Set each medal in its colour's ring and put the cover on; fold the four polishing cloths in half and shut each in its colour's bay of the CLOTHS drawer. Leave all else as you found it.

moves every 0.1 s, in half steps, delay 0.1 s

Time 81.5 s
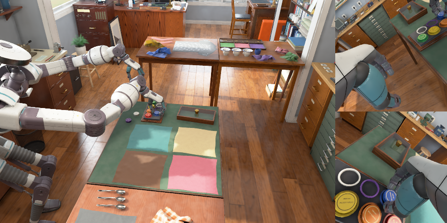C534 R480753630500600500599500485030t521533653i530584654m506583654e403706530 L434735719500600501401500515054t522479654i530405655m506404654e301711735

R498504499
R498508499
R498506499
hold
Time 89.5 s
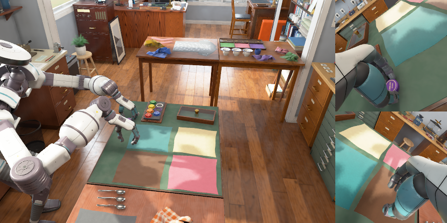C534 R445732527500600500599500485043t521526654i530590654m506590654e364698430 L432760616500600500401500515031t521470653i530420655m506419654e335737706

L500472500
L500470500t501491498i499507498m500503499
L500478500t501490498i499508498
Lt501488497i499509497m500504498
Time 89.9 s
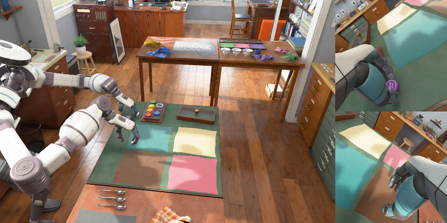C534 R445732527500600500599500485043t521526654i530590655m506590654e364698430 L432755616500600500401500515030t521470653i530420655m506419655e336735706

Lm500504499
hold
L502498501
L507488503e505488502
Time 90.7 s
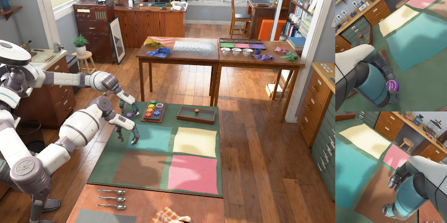C534 R445732527500600500599500485043t521526654i530590654m506590654e364698430 L435750618500600500401500515030t521470653i530420655m505419654e338731706

L567482537
L578490542
L583494545
L586498548e527480484
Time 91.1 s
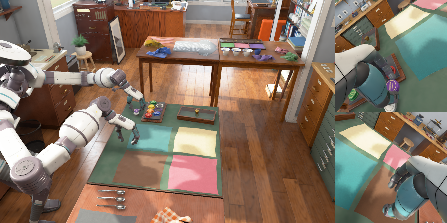C534 R445732527500600500599500485043t521526654i530590655m506590654e364698430 L448745625499600500401499516030t521470653i530420655m505419654e343728704

L588498547e528478482
L589496545
L586496544
L577498539
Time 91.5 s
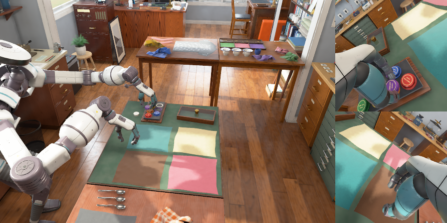C534 R445732527500600500599500485043t521526654i530590655m506590654e364698430 L467745635499600499401499516030t521470653i530420655m505419655e349723700

L567500535
L548510524
L530520516
L515526507
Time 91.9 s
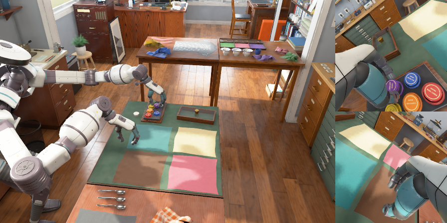C534 R445732527500600500599500485043t521526654i530590655m506590654e364698430 L481745642499600499401499516030t521470653i529420655m505419655e356721694

L505526504
L500522500
L500514500
L500506500
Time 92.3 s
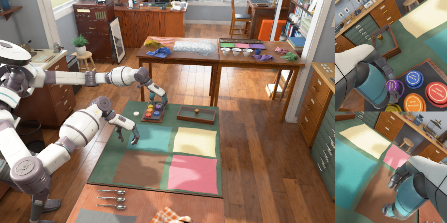C534 R445732527500600500599500485043t521526654i530590655m506590654e364698430 L483751643500600500401500515030t521470653i529420655m505419655e355723693

hold
hold
L496502498
L495506498
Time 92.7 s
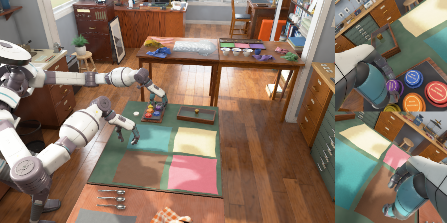C534 R445732527500600500599500485043t521526654i530590655m506590654e364698430 L483752643500600500401500515030t521470653i529420655m505419655e355724693

L495508498
L496508500e497498507
hold
hold
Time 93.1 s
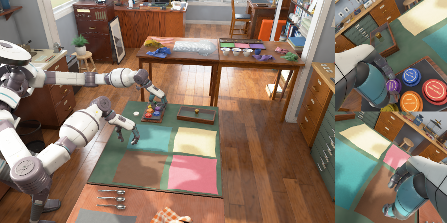C534 R445732527500600500599500485043t521526654i530590655m506590654e364698430 L482753643500600500401500515030t522470653i530420655m505419655e354724694

Lt500489498m501503499
hold
hold
L501500498
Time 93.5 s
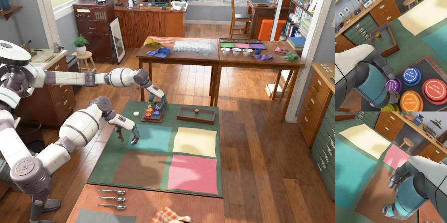C534 R445732527500600500599500485043t521526654i530590655m506590654e364698430 L482753643500600500401500515030t521470653i530420654m506419655e354724694

L503500497
hold
hold
L500498500
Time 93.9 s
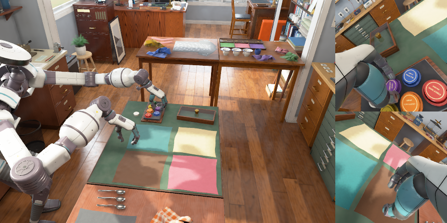C534 R445732527500600500599500485043t521526654i530590654m506590654e364698430 L482753643500600500401500515030t521470653i530421654m506419655e355724694

hold
hold
L500502500
L502502501
L502502501
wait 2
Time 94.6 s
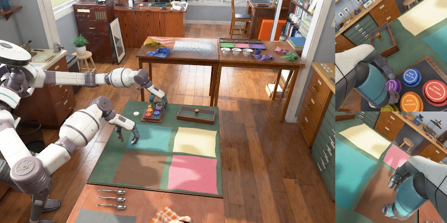C534 R445732527500600500599500485043t521526654i530590655m506590654e364698430 L482754643500600500401500515030t521470653i530421654m506419655e355724693

Lt500491498i500507498m500502499
Lt500497500i500502500m500501500
Lt500501500i500499500m500499500
hold
Li500499500m500499500
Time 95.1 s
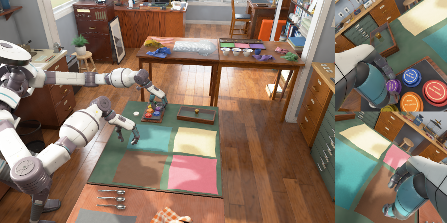C534 R445732527500600500599500485043t521526654i530590655m506590654e364698430 L482754643500600500401500515032t521472653i530420655m506418655e355724693

Lt500501500i500499500m500499500
Lt500503500i500497500m500497500
Lt500506500i500492500m500492500
Lt501504500i500492500m500493500
Lt501501500
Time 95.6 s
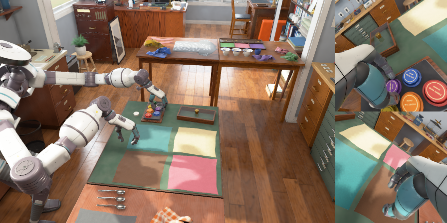C534 R445732527500600500599500485043t521526654i530590655m506590654e364698430 L482754643500600500401500515039t521474653i530416655m506415655e355724693

Lt500498500
hold
Lt500498500
L500496500
L500492500
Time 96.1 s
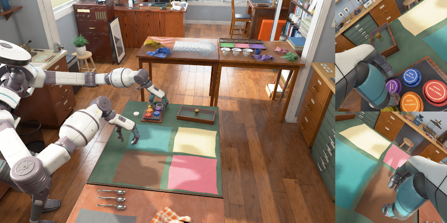C534 R445732527500600500599500485043t521526654i530590654m506590654e364698430 L482754643500600500401500515044t521474653i530410655m506410655e355724693

L500484500
L500478500
L500472500
L499470502
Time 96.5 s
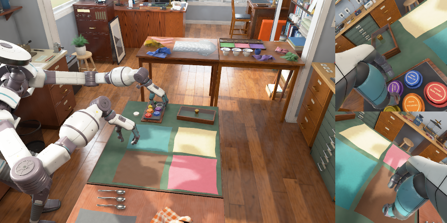C534 R445732527500600500599500485043t521526654i530590655m506590654e364698430 L482750643500600500401500515043t521474653i530410655m506410655e355723693

L501480503
L501492503
L500500500
hold
L498500499t500502500i500498500m500499500
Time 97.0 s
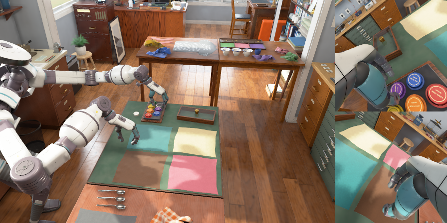C534 R445732527500600500599500485043t521526654i530590655m506590654e364698430 L482747643500600500401500515043t521474653i530410655m506410655e356721694

L490496498t500503500i500497500m500497500
L480494495
L468490494
L457490493
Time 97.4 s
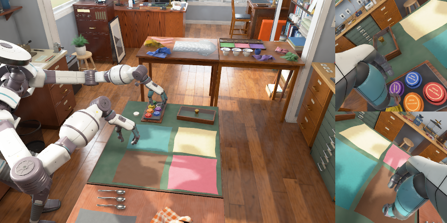C534 R445732527500600500599500485043t521526654i530590655m506590654e364698430 L480746643500600500401500515048t521476653i530408655m506407655e355721695

L441494489
L428502485e461510537
L414508485e454510543
L407508486
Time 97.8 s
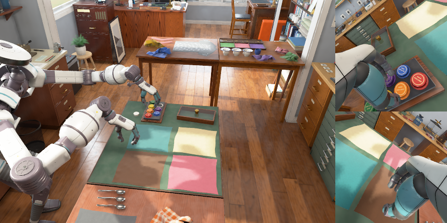C534 R445732527500600500599500485043t521526654i530590655m506590654e364698430 L467745640501600500401501515049t521476653i530407655m506407655e348724701

L410514485501500503500
L419518485
L438528487
L458536492
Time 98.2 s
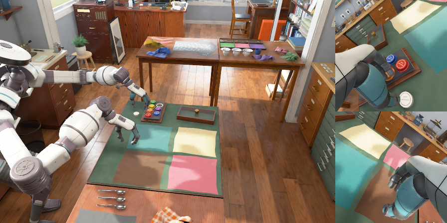C534 R445732527500600500599500485043t521526654i530590655m506590654e364698430 L449748637501600501401501515049t521476653i530407655m506407655e338727709

L478542494499500502500
L490542498
L496536498e490508502
L499530502
